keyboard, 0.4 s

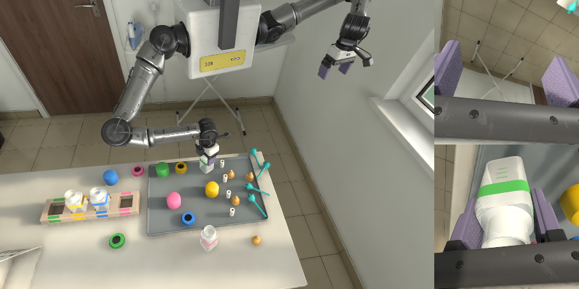R 0 854 660, 0 100 0, 65 0 -76, 51. L 478 512 835, 0 100 0, -92 0 -40, 94. Base. Camera 940, 4 76 65, 100 -5 0

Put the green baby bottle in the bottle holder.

R> r14 x10
